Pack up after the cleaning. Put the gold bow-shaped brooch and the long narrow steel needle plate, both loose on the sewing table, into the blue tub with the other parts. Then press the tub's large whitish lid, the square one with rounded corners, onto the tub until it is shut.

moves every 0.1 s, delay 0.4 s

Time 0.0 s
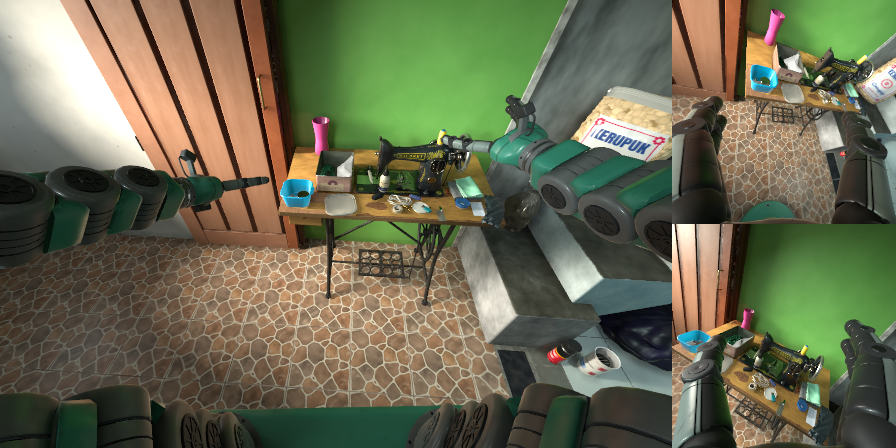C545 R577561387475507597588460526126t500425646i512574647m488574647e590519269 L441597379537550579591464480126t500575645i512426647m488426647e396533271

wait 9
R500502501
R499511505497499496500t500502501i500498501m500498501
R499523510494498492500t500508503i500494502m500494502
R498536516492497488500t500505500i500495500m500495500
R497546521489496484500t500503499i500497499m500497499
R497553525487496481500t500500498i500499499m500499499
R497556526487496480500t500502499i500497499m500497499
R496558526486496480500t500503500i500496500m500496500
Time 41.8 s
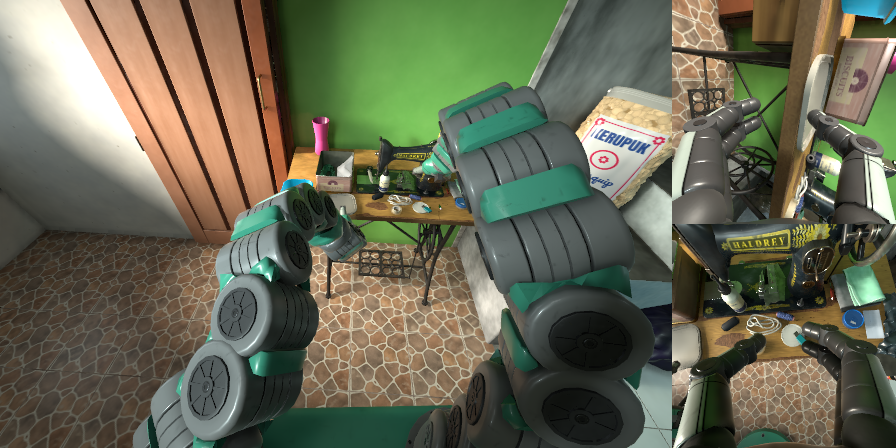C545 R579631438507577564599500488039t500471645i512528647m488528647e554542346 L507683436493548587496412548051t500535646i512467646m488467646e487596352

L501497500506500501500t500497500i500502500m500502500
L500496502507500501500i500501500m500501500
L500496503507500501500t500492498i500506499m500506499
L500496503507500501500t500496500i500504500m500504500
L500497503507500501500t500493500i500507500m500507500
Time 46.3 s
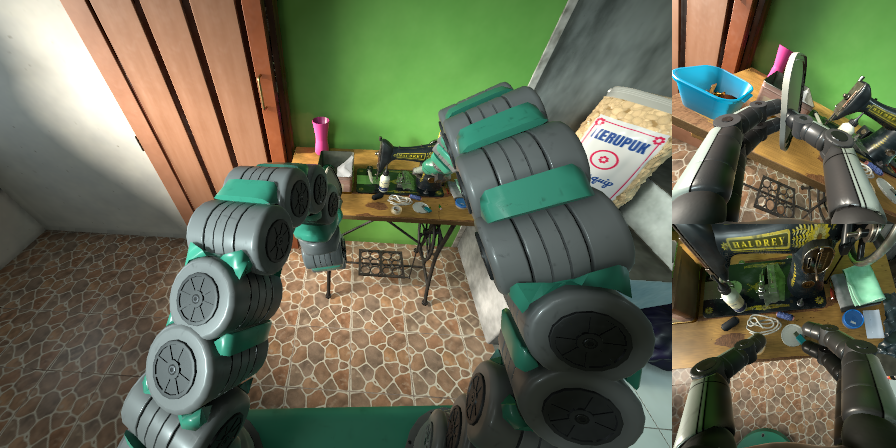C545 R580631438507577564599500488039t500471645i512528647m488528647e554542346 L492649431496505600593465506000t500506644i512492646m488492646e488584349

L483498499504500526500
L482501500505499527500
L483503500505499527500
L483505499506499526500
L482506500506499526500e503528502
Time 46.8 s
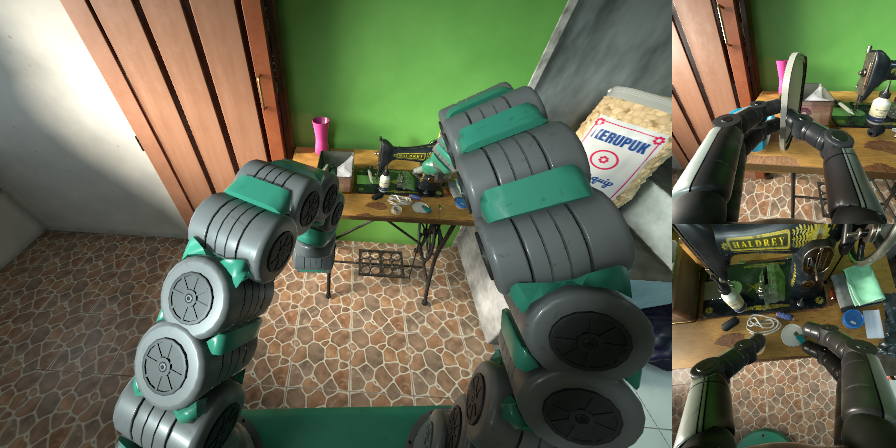C545 R579631438507577564599500488039t500471645i512528647m488528647e554542346 L483645429499499600599513501000t500506644i512492646m488492646e490584346

L482507500506499526500e501529502
L482507500507499526500e502532500
L481508500507498526500e504537495
L482508501507498526500e503539491
L483509500506498526500e498537489
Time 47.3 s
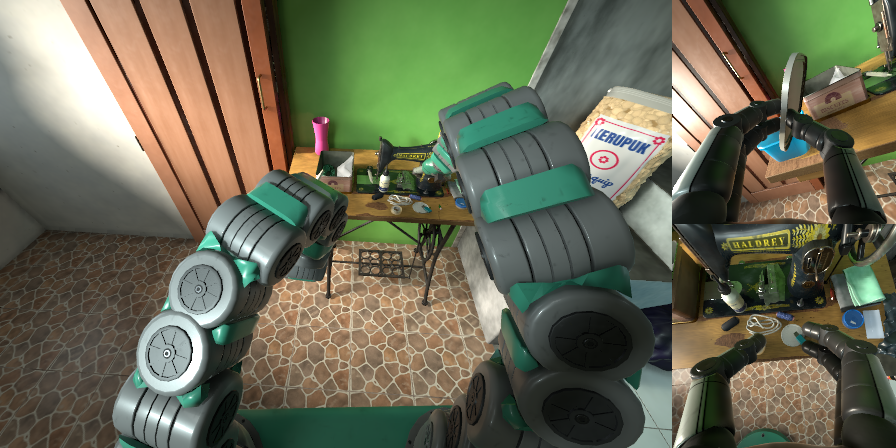C545 R579631438507577564599500488039t500471645i512528647m488528647e554542346 L473646429501489599578562507000t500506644i512492646m488492646e492597346

L483511499506497525500e491533493
L486513499506496524500e486526499
L490512500505496522500
L492512501504496519500
L494510501503497515500
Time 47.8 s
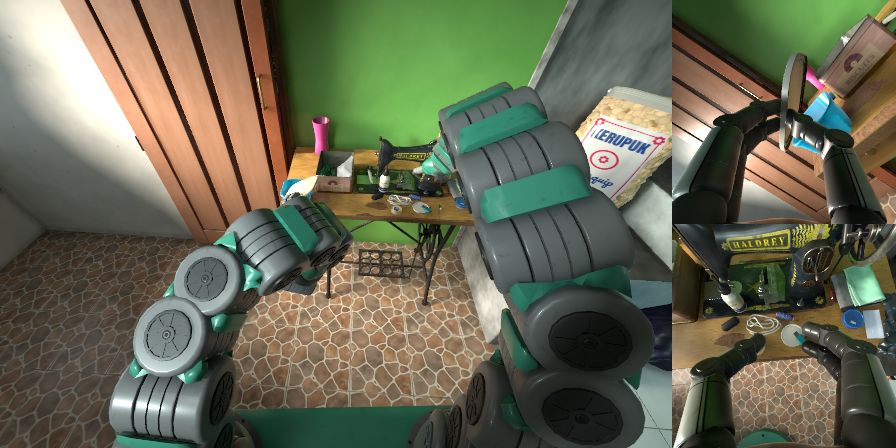C545 R579631438507577564599500488039t500471645i512528647m488528647e554542346 L465650430505479598545588516000t500506644i512492646m488492646e493613343

L496507500503498511500
L498505500502498507500
L499503500
L499500500500500501500
hold
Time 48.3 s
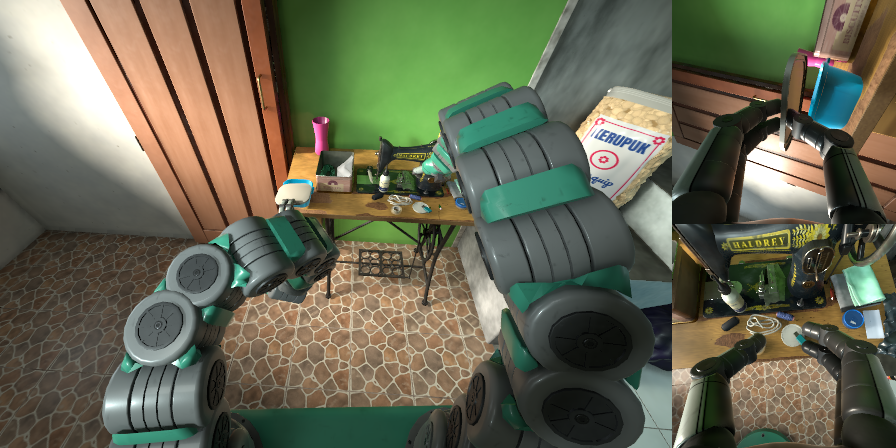C545 R579631438507577564599500488039t500471645i512528647m488528647e554542346 L459656430507473596506596526000t500506644i512492646m488492646e485624345

L500500500
L500501501
L500506506503501500500
L501512511505502499500
L501514514506502499500t500484492i500515493m500515493
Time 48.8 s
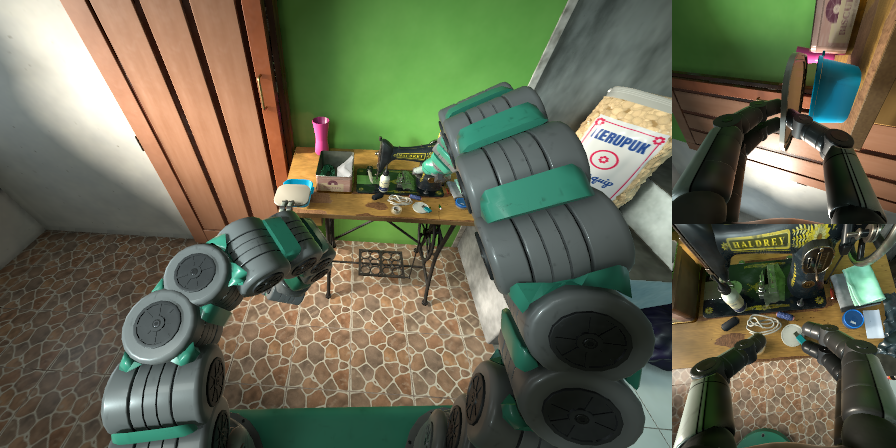C545 R579631438507577564599500488039t500471645i512528647m488528647e554542346 L459657430507472596502596528000t500506644i512492646m488492646e484625345

L501513513506502499500
L501509512505502499500
L500505511
L501503511501501500500
L501502510
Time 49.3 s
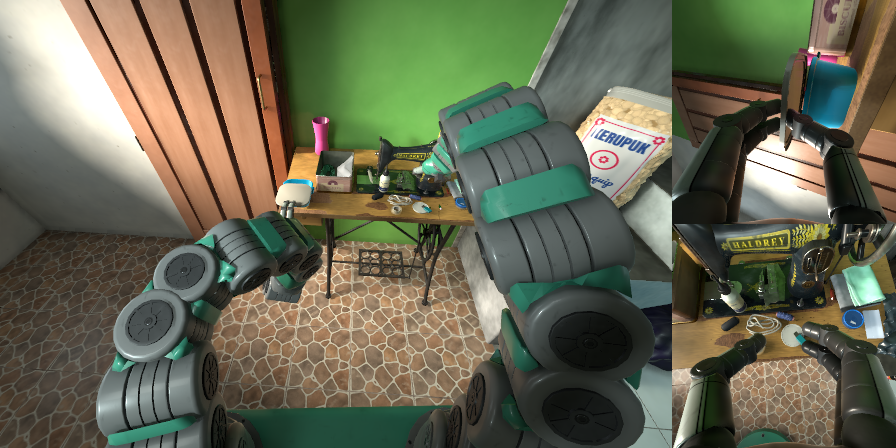C545 R580631438507577564599500488039t500471645i512528647m488528647e554542346 L459662434508466594503594534000t500506644i512492646m488492646e473631351

L500502509
L501501509t500488494i500512495m500512495
Lt500496498i500504498m500504498
L500501501t500501500i500499500m500499500
L500501499t500501500i500499500m500499500
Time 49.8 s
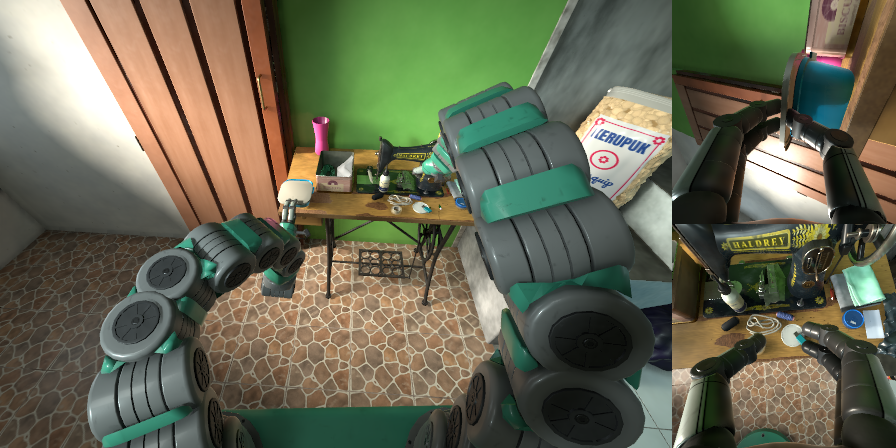C545 R579631438507577564599500488039t500471645i512528647m488528647e554542346 L460664440509461592504592538000t500506644i512492646m488492646e464633356

L500500499t500502500i500498500m500499500
L500500499t500502500i500498500m500498500
L500500499499500501500t500507500i500494500m500494500
L500500497496500501500t500513501i500490500m500488500
L500499495493500501500m500491500e518487495
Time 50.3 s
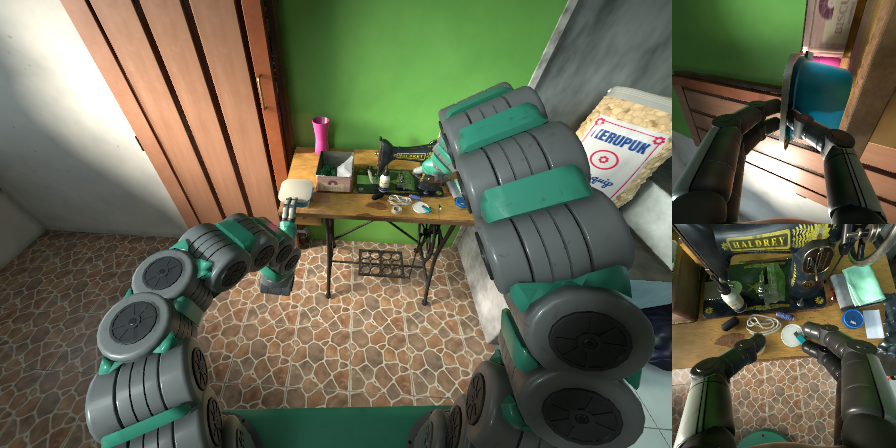C545 R579631438507577564599500488039t500471645i512528647m488528647e554542346 L460664442509462592504592538000t500508644i512490646m488490646e463633356

L500499492490500501500e526480491
L499498491487500501500e530476488
L498496491486499501500e527473488
L499495492488499501500t500501500e523474489
L499490494491499500500
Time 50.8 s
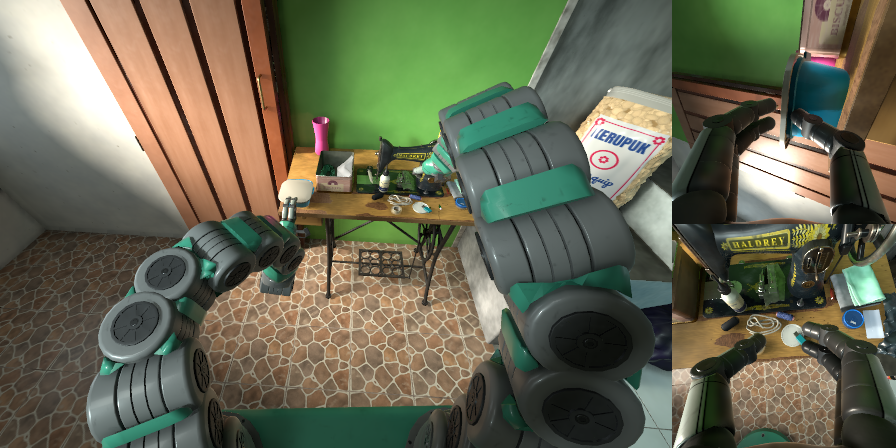C545 R580631438507577564599501488039t500471645i512528647m488528647e554542346 L460664440510469594503595531022t500520645i512481646m488480646e470628354

L500486496494499500500
L501488501
L500493506
L501497510
L501499511
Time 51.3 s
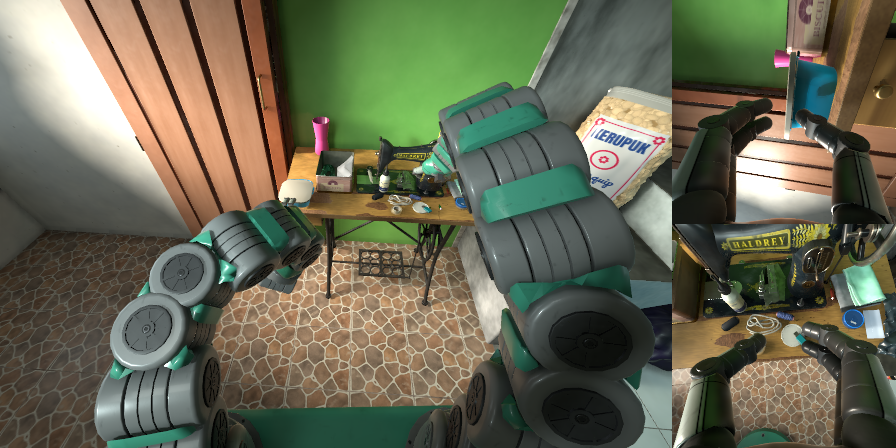C545 R580631438507577564599501488039t500471645i512528647m488528647e554542346 L459662436511488599501599511026t500522645i512479646m488479647e480615348

L501500510
L501500509
L500499506
L500500502
hold
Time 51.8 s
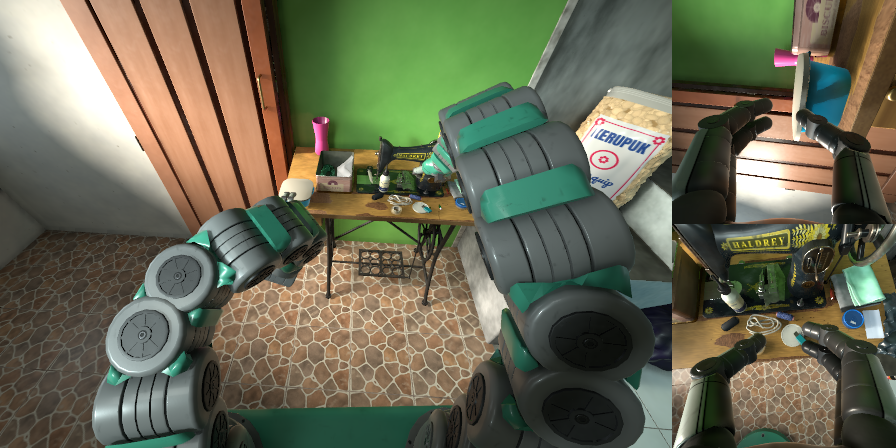C545 R579631438507577564599500488039t500471645i512528647m488528647e554542346 L459659440510490599501599510026t500522645i512479646m488479647e478612350

hold
hold
hold
L499494494498500500500t500499500
L499488489494500501500t500497500i500502500m500503500
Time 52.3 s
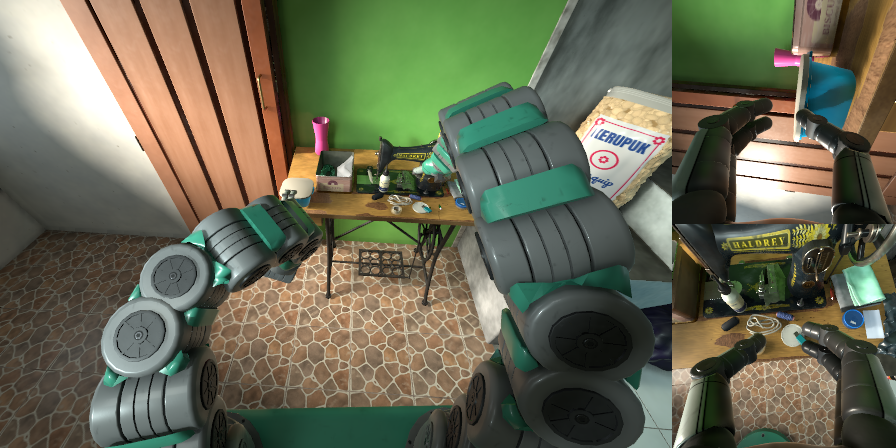C545 R579631438507577564599500488039t500471645i512528647m488528647e554542346 L460659442510490599501599510026t500522645i512479646m488479647e477612350

L500483492488499501500m500502500e514461488
L501480499482498501500t500492497i500506498m500506498e510444489
L501481503477497502500t500496500i500504500m500504500e504435488
L501481507475498502500t500496500i500504500m500504500e498434489
L502486514474498502500m500503501e488438497
L502493521474499502500t500497501i500504501m500504501
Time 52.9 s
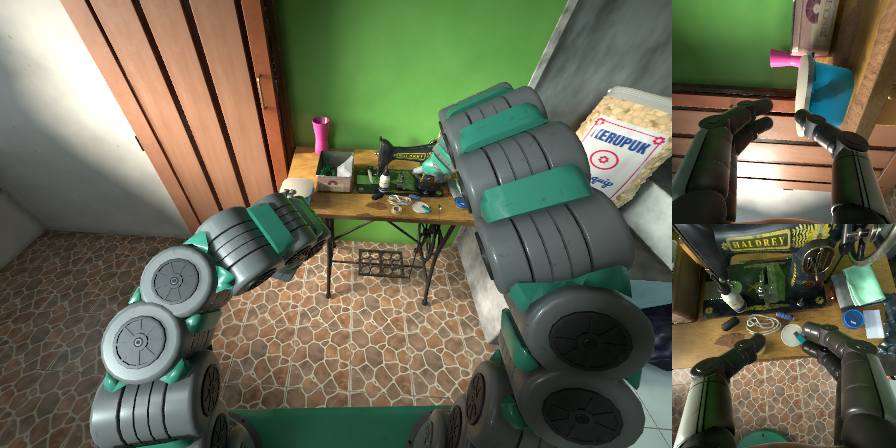C545 R579631438507577564599501488039t500471645i512528647m488528647e554542346 L459655439510499599500600501022t500520645i512481646m488481646e481604347

L503497524477500502500t500496500m500504500
L502499524480500502500t500496500i500504500m500504500
L501500523483500502500t500497499i500503499m500503499e467473527
L501500518488500501500t500491496i500507497m500508497
L501500512493500501500t500496500i500505500m500504500
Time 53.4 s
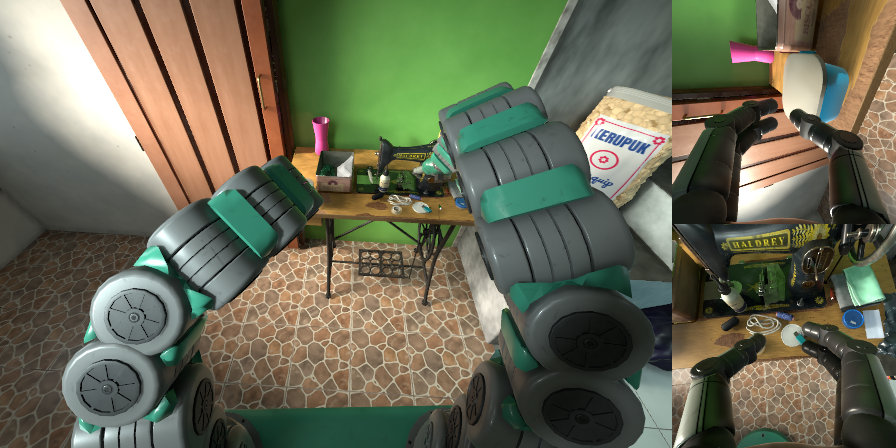C545 R580631438507577564599500488039t500471645i512528647m488528647e554542346 L460649446507545589497589455010t500514645i512486647m488487647e474569348

L500501507495500500500t500498501i500503501m500503501
L503497509496500500500t500500502i500502501m500502501
L504497510495500500500t500500501i500501500m500501500
L501502508495500501500t500491496i500507497m500507497
L498507506495500501500t500486493i500511495m500511495
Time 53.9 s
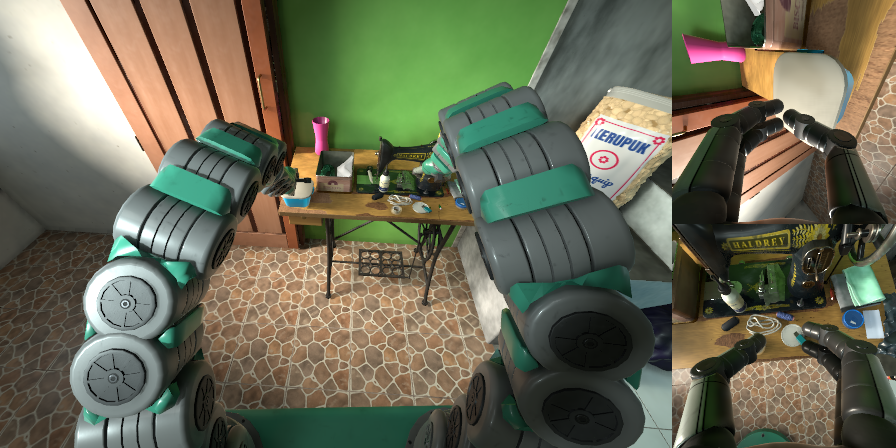C545 R579631438507577564599500488039t500471645i512528647m488528647e554542346 L461650455505563577496577437000t500506643i512493645m488494645e463560357

L499507508495500501500t500482490i500515493m500515493
L501507510496499500500
L500511508497499501500t500484491
L500511508i500512494
L500509505
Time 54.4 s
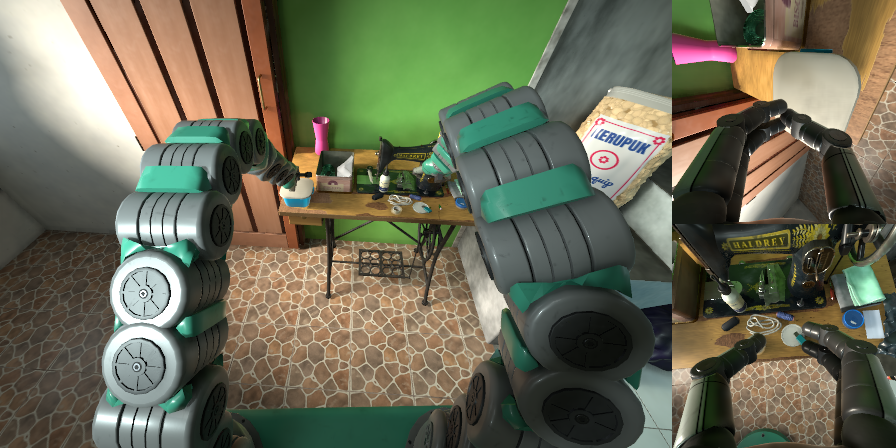C545 R580631438507577564599501488039t500471645i512528647m488528647e554542346 L461651459506571571495571430000t500503644i512497645m488497645e450560363

L501505502500500500500
hold
hold
L500500501
hold
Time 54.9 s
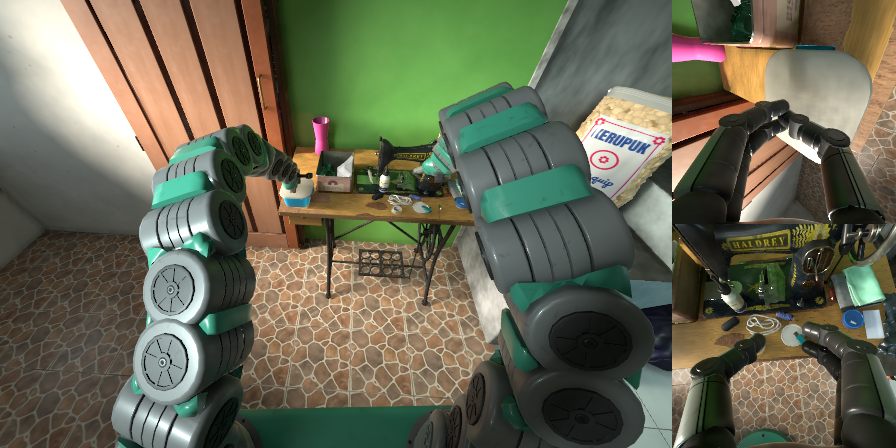C545 R580631438507577564599500488039t500471645i512528647m488528647e554542346 L461656462505573568495568427000t500502643i512498645m488498645e450566366

L500501500
L500504500
L500506500
L500507500
L500506500
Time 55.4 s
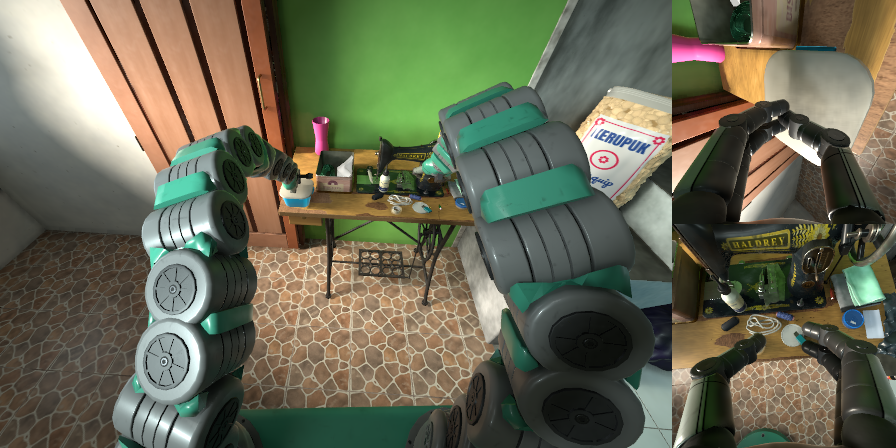C545 R579631438507577564599500488039t500471645i512528647m488528647e554542346 L461656462505573568495568427000t500502643i512498645m488498645e450566366

L500506500
L500507500i500513494m500513493
L500508500
L500509500t500489493i500512494m500512494
L500509500t500493496i500509496m500509496
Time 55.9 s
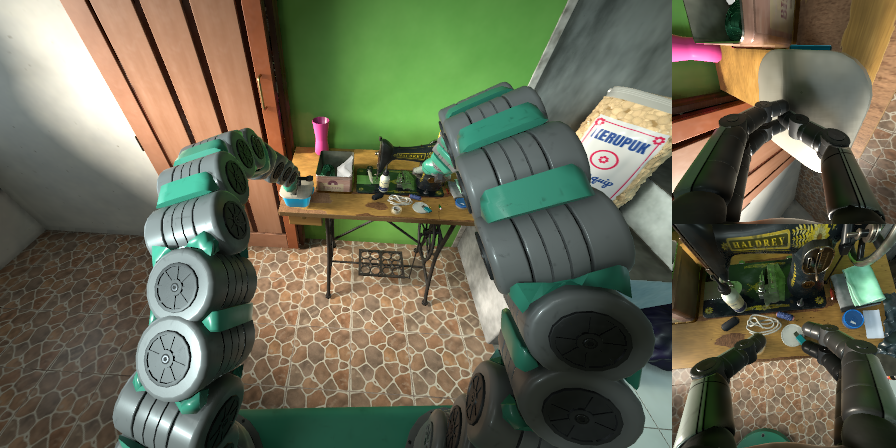C545 R579631438507577564599500488039t500471645i512528647m488528647e554542346 L461659462505573568495568427000t500502643i512498645m488498645e450568367

L500510500t500497499i500506498m500506498
Lt500501501i500503499m500503499
L501511500t500503502i500502500m500503500
hold
hold
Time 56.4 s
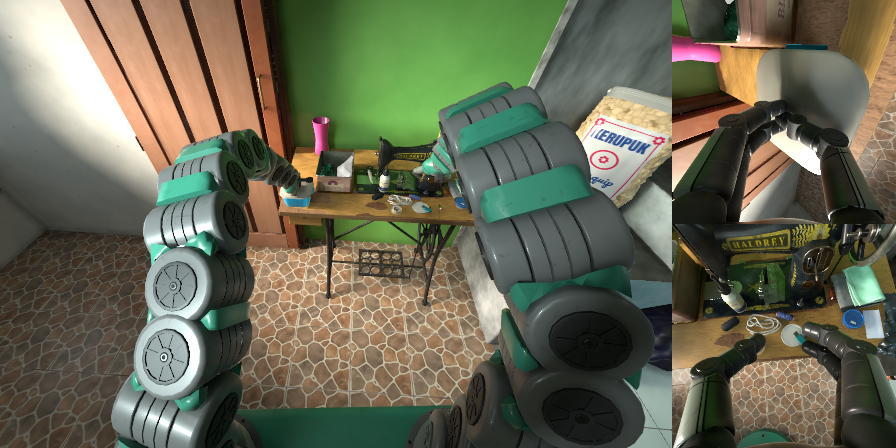C545 R579631438507577564599500488039t500471645i512528647m488528647e554542346 L461660462505573569495569428000t500499642i512497645m488497645e450568367

L500511501
hold
hold
hold
L501511500
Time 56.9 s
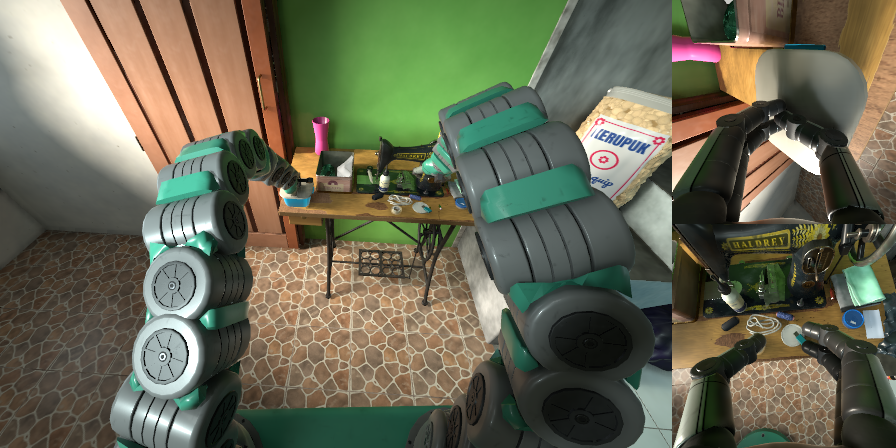C545 R579631438507577564599500488039t500471645i512528647m488528647e554542346 L461660462505572569495569428000t500498641i512494646m488494646e451568367

hold
L501504500
L500495500
L499485496t500505502i500504498m500504498
L496476490t500505502i500502499m500501499
